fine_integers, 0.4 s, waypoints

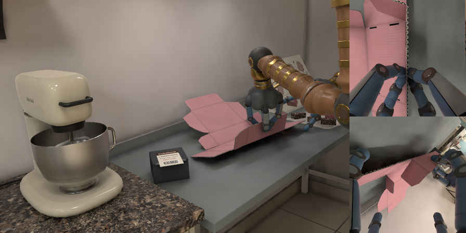R 411 -246 978, 44 80 -40, 19 35 92, 195, tips 0 -112 178, 110 0 179, 0 110 179, -110 0 179. L 419 -13 954, 10 -27 -96, -80 -59 8, 2, tips 0 8 179, 13 -2 176, 2 -13 177, -9 -2 180. Base. Camera -216 995 1351, 73 -63 -27, -67 -74 -8
41109,-24563,97844,5988,23527,15367,19540,0,-11221,17797,11005,-7,17900,-6,11007,17896,-11019,6,17912,41898,-1322,95407,26187,-13028,3189,164,0,799,17902,1345,-170,17620,199,-1324,17747,-932,-175,17964,0,0,0

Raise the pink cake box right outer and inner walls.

43638,-24741,97744,6006,23521,15342,19491,0,-11047,17911,10934,-7,17845,-6,10936,17841,-10926,6,17936,41931,-1371,95391,26170,-13028,3192,0,0,-1608,16288,-955,330,16020,-499,1573,15747,2765,-78,15161,0,0,-2
